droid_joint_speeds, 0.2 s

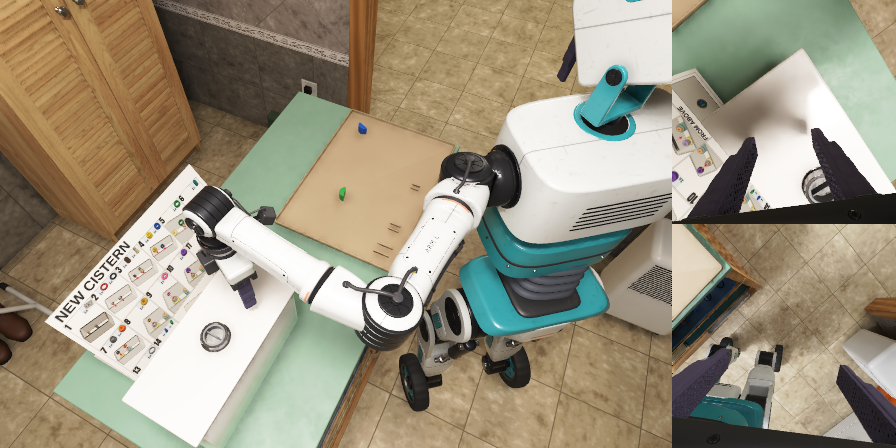R joints 122 48 -84 115 123 -107 73, 335 -191 1179, 0 0 -100, 0 -100 0, 128. L joints 81 141 -76 94 -83 98 -112, 20 678 1046, 0 1 -100, -92 -40 0, 65. Torso joints 396. Base. Camera -397 571 1849, 54 -11 -83, -21 -98 0

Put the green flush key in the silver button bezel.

[-0.01, 0.00, 0.00, 0.01, -0.01, 0.01, 0.00, 0.00, 0.05, -0.08, 0.00, 0.74, 0.07, -0.07, 1.24, 0.49, 0.005, 0.000, 0.000, 0.00]
